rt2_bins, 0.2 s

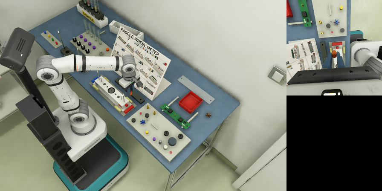R 321 -173 180, 0 -1 -100, -100 0 0, 15. Base. Camera -207 -819 1356, 39 40 -83, 72 -69 0

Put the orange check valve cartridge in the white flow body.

0 122 164 122 128 128 128 230 128 128 128
